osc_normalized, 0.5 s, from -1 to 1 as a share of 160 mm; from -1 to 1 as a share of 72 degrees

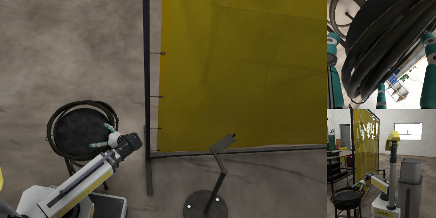R 473 -89 604, 23 76 -61, 18 58 79, 142, tips 0 -86 145, 72 41 146, -71 41 146. Camera -366 -501 2379, 52 6 -85, 16 -99 3

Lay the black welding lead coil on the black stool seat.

[-0.013, -0.050, 0.018, 0.008, -0.006, -0.001, -1.00, 0.000, 0.011, 0.001, 0.000, 0.000, 0.000, 0.000, 0.000, 0.000]
